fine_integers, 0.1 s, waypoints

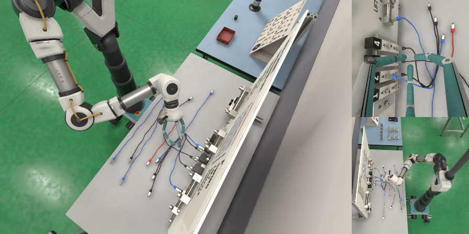R 593 -195 181, 46 -39 -80, -71 38 -59, 21, tips 0 -17 200, 15 8 199, -15 8 199. Base. Camera 709 -396 1038, -22 33 -92, 81 59 2
59275,-19477,18121,-13746,24284,-8820,2145,0,-1717,19955,1493,831,19922,-1493,838,19939,0,0,0

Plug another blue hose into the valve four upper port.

61268,-18599,15188,-10163,24768,-10973,2119,0,-1735,19960,1517,835,19913,-1522,838,19928,1,62,2
